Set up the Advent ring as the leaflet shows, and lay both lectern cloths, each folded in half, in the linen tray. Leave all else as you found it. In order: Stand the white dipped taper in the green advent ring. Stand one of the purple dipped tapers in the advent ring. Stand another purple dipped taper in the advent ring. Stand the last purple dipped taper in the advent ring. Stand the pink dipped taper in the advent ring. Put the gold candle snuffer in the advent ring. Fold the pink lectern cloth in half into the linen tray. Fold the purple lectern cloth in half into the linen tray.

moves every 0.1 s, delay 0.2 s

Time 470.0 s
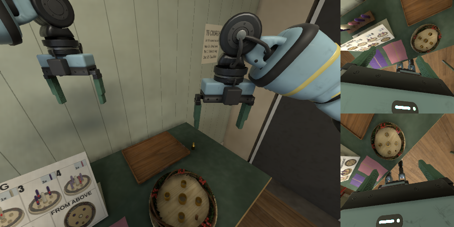C528 R533552324500600500600500499110e598531296 L435539336499600500600501499110e397497271 E500529

hold
hold
hold
hold
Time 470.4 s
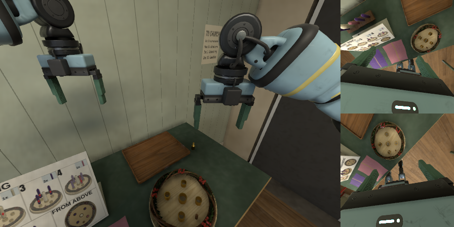C528 R533552324500600500600500499110e598532296 L435539336499600500600501499110e397497271 E500529

hold
R508504498500501500500e510497495
R517507495500502500500e520494488
R526511491500504500500e530494481
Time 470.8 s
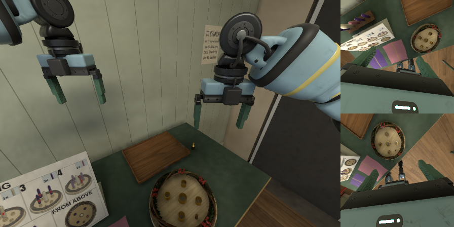C528 R533552324500600501600500499110e598531296 L435539336499600500600501499110e397497271 E500529

R533513488500505500500e535493474
R537517488500505500500e537495472
R537516490500504500500e535496470
R536518489499505500500e531506473
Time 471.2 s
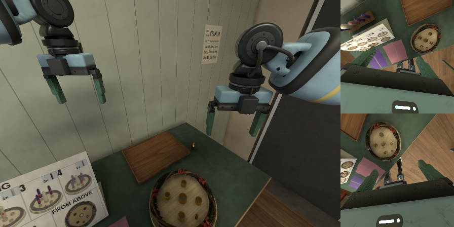C528 R544557320501600501600499494110e610529289 L435539337499600500600501499110e397497271 E500529

R536513488500505500500e529510473
R537517488499505500500e528514474
R536518489499505500500
R536515489500505500500
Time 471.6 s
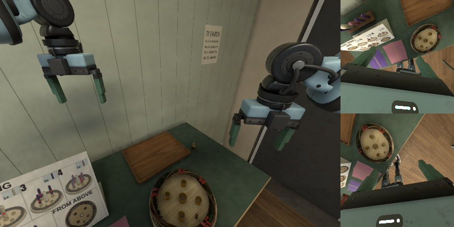C528 R560564316500600501599500486110e624531276 L435539337499600500600501499110e397497271 E500529

R536515488500504500500
R536516487500504499500
R536516488500505499500
R536517488500505500500
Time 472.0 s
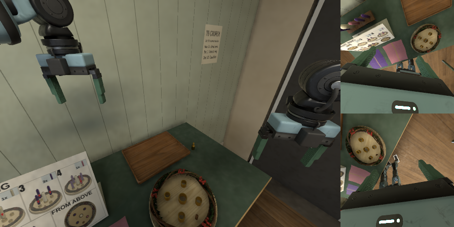C528 R576571310500600500598500479110e635538262 L435539336499600500600501499110e397497271 E500529

R535516489500505500500
R528512491500504500500
R520508493500503500500
R510505497
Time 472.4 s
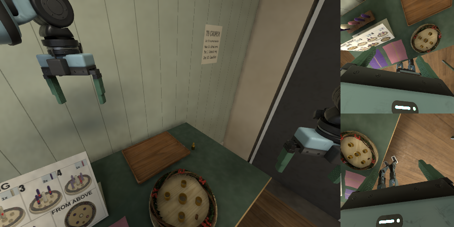C528 R592578304500600500596500472110e642544248 L435539336499600500600501499110e397497271 E500529

hold
hold
hold
hold
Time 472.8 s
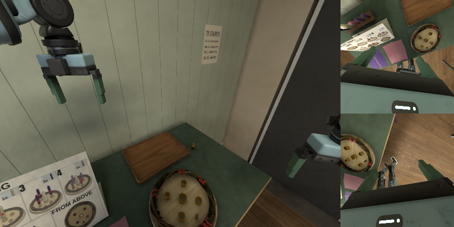C528 R598581303500600501595500469110e644547243 L435539336499600500600501499110e397497271 E500529

L500499500
L498498500501500500500
L495497500
L492496500502499500500
L490495500503498499500e495496491
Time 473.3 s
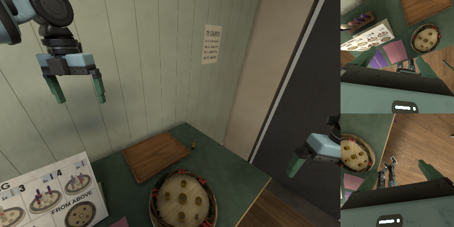C528 R598581303500600500595500469110e644546243 L435539336499600501600501499110e396497271 E500529

L488494499503498499500e494496489
L486492499504498499500e493496488
L484494500504498499500e491498488
L482488499506498499500e490496483
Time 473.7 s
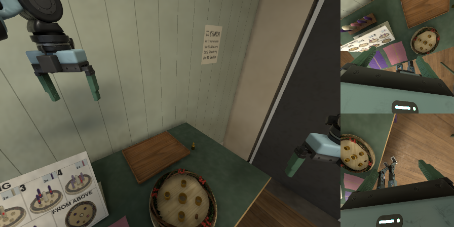C528 R598581303500600501595500469110e644546243 L431536336500600505600500501110e394496267 E500529

L480490498506497499500e490497482
R500501499 L477491497506497498500e488499482
L476486496507497498500e486498478
L474487495508497498500e486499477
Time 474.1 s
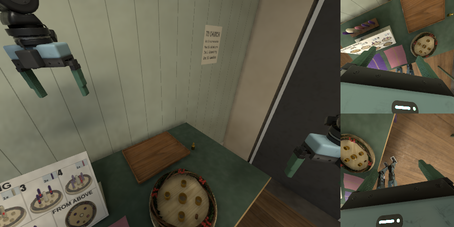C528 R598581303500600500595500469110e644547243 L423533336502599512600498505110e390495261 E500529

L473490495508497498500e486501476
L472492494507497497500e485504477
L472487493509497496500e484504473
L471491491509497496500e484506473
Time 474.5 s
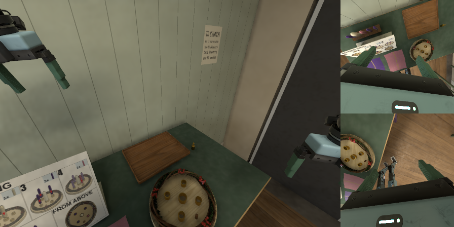C528 R598581303500600500595500469110e644547243 L411528334504597524599493509110e384495252 E500529

L470493491509497496500e484509474
L471493491510498496500e483512473
L472495491510499495500e483514474
L473497491510499495500e484516475
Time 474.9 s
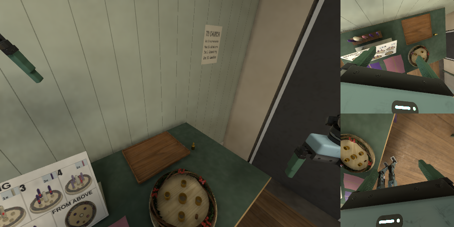C528 R598581303500600500595500469110e644546243 L399523331509592537598485512110e376498239 E500529

L475499492510499495500e484518476
L478502493510500494500e484522478
L481502494511501493500e485524479
L484506497511501493500e485527483
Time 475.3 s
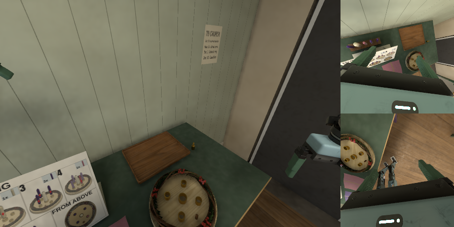C528 R598581303500600500595500469110e644546243 L387522327515584551596476511110e369505228 E500529

L488504498511502494500e486528485
L492505500511503494500e487528489
L496507503511504494500e488530493
L501507504511505494500e489531496
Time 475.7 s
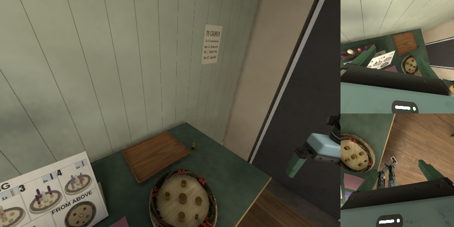C528 R598580302500600501595500469110e644546243 L380523325525572564594465503110e362517220 E500529

L504509506510505494500e490531500
L507508506509505495500e492528503
L509511506506506496500e493526506
L511515506503506497500e495524509
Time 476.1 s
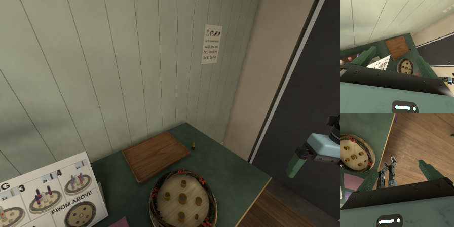C528 R598580302500600501595500469110e644546243 L379527327536558573589456490110e357530218 E500529

L511517505501505498500e496521509
L511524504497506500500e497519511
L510521500496506501500e498515510
L510529500492505502500e499513512
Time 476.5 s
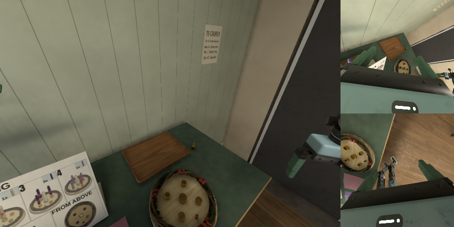C528 R598581302500600500595500469110e644547243 L384534329545552573586453480110e354541221 E500529

Re500498500 L509526499491505503500e499511512
Re499497499 L509528497490505503500e500510513
L509525496491506504500
L509526496490506506500
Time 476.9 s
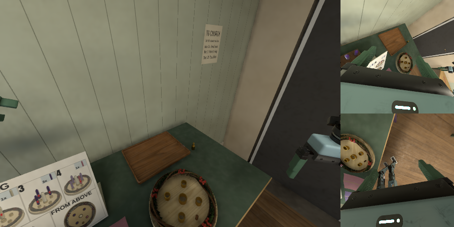C528 R598580302500600500595500469110e644546242 L388544329549560563585453477110e354546226 E500529

L509524497490505506500
L509521496490505506500e501503514
L508520495491506507500e501501514
L506516495492506508500e501498513
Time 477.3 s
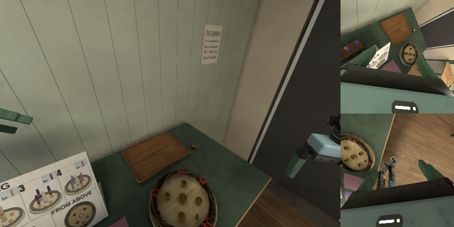C528 R598580302500600500595500469110e644546242 L392555327549572550587456477110e354550232 E500529

L505518495491505508500e501496513
R500498500500500500500 L503511494492504508500e502493510
L502511494492504509500e502493511
L501510494492504509500e502493511
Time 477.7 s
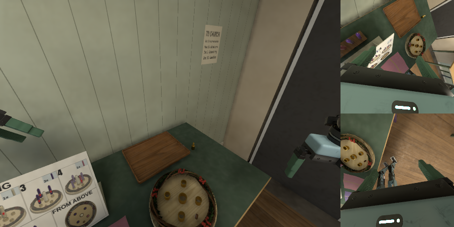C528 R598581303500600500595500469110e644546243 L395564326544583535590463475110e355549238 E500529

L500509494492503509500e502493510
L498505494494503509500e502492508
L497504493494502509500e502492506
R500500500 L496504493494502508500e502492506
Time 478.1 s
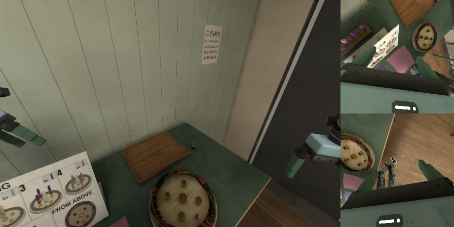C528 R598581303500600500595500469110e644546243 L396568323534591522592473473110e356546242 E500529

L495503494494502508500e502491505
L494503495494501508500e502492505
L494500495495501508500e502492504
L494500494496500507500e502492502
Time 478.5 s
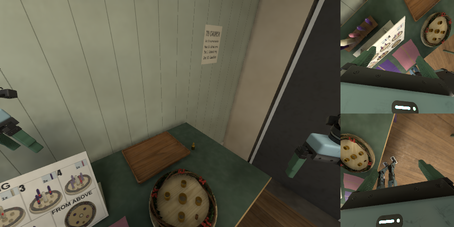C528 R598581302500600500595500469110e644546243 L394569320522597513594482472110e357542244 E500529

L494499494496500507500e502492502
L493499495496500506500e502492502
L494500496497500505500e501494502
L495498496498500505500e501495501
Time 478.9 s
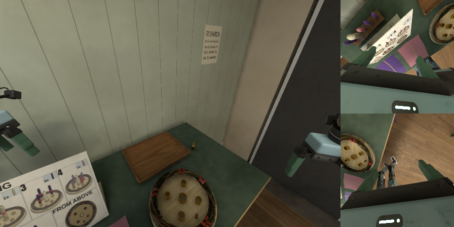C528 R598581303500600500595500469110e644546244 L391570318511599507596491473110e358539246 E500529

L495499496497500505500e501496501
L495496497498500504500e501494500
L496500497498500503500e501496500
L498501498499500502500e500498500
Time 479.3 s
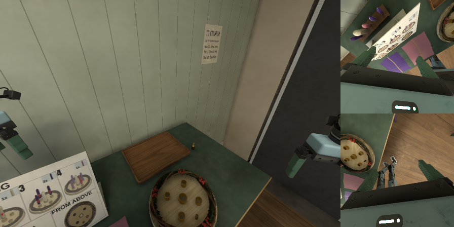C528 R598580303500600500595500469110e644546243 L388569315503600502596498473110e358537246 E500529

L498499499
L499500499499500501500
hold
hold
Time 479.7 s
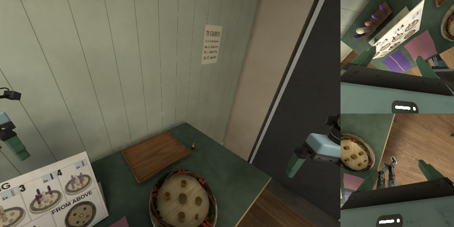C528 R598581302500600500595500469110e644546243 L387569314500600500596500473110e359535246 E500529

L498501500500500500494
L491502502
L483504503500501500490
R500500500 L472507505500502500500
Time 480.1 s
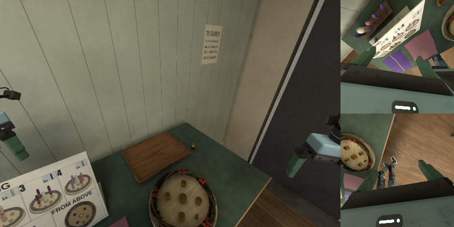C528 R598580303500600500595500469110e644546243 L387568314499600500596501473108e359535246 E500529

L463510506500502500494
L460511507500502500500
L461511507500502500494
L460510507500502500500
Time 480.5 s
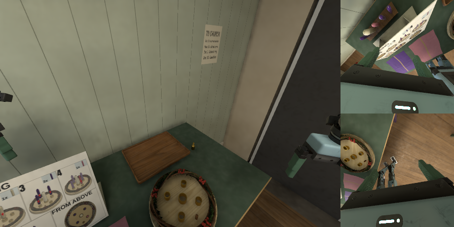C528 R598580303500600500595500469110e644546243 L375571316499600500596501471092e358538245 E500529

L460510508500502501494
L461510508501503501500e501497504
L462512508501503501494
L465515507501502501500
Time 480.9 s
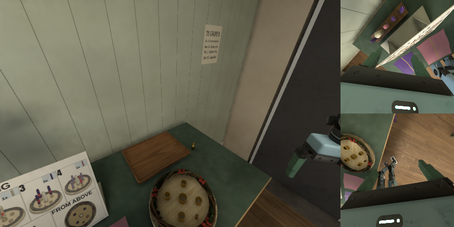C528 R598580303500600500595500469110e644546243 L357576320500600499595500468080e358540245 E500529

L469519506500502500494
L474524505
L479529504500500501494
L485534503
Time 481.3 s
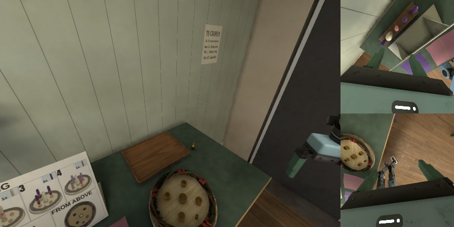C528 R598580302500600500595500469110e644546243 L342583322500600500593500464068e359539248 E500529

L489536502501500501494
L492530501
L495522501
L498511501
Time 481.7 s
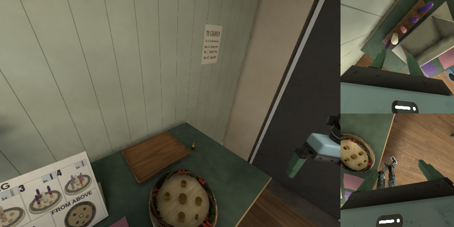C528 R598580302500600500595500469110e644546243 L334597324499600500593501464056e359543251 E500529

L499503500500500500500
hold
hold
L500505500
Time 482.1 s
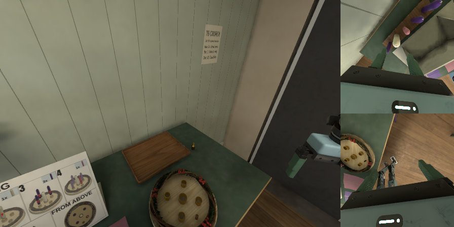C528 R598580302500600500595500469110e644546243 L333603324499600500593501464056e359544251 E500529

L499512500
L498519500
L498524500
L499525500
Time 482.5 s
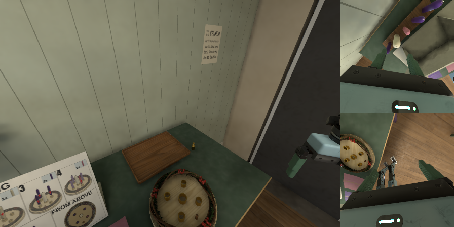C528 R598580302500600500595500469110e644546243 L333606324499600500593501464056e359545251 E500529

L499525500
L499524500
L500525500
L500525501
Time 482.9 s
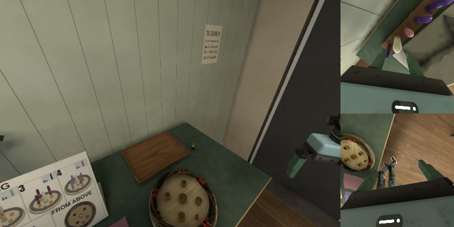C528 R598580302500600500595500469110e644546243 L332617324499600500593501464056e359548253 E500529

L500525501
L500525500
L500524500
L500520500
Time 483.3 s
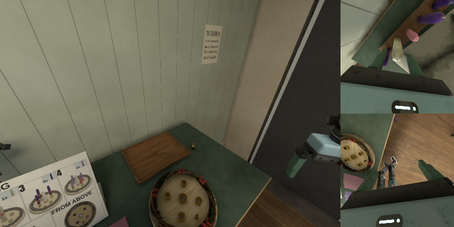C528 R598580302500600500595500469110e644546243 L332628324499600500593501464056e360552255 E500529

L500514500
hold
hold
L500500500
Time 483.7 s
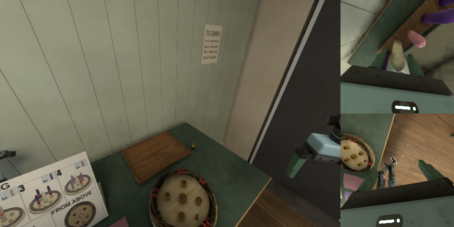C528 R598580302500600500595500469110e644546243 L332637324499600500593501464056e361555258 E500529

hold
L500500500500500500460
L500500500500500500460
L500500500500500500460
L500500500500500500462
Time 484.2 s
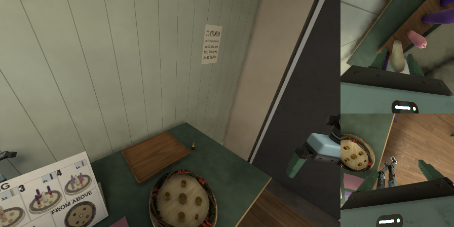C528 R598580302500600500595500469110e644546243 L332637324499600500593501464052e361555258 E500529

hold
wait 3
L500496500
L500491500
L500486500
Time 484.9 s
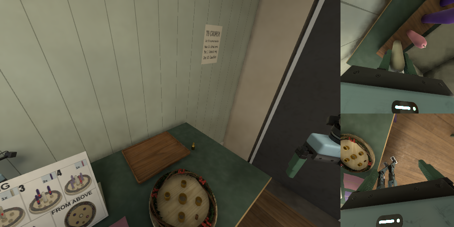C528 R598580302500600500595500469110e644546243 L332637324499600500593501464031e361555258 E500529

L500483499e499491497
L500482499
L501481501
L500484500
